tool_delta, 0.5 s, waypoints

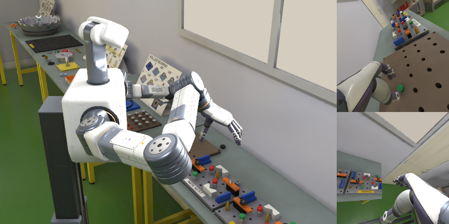R 164 672 1153, 0 100 0, 100 0 0, 96, tips 15 -12 123, 21 106 124, 4 106 125, -13 107 122, -28 104 102. L 77 1072 1925, 2 100 -3, -71 3 70, 39, tips 15 -20 124, 24 -74 125, 6 -74 125, -10 -40 66, -22 -39 60. Base. Camera 1126, 0 44 90, 100 1 0

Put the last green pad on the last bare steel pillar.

R499500500t500500500 L500501508499500500499t500500500i500500500m500500500r500500500l501500499 B500500500
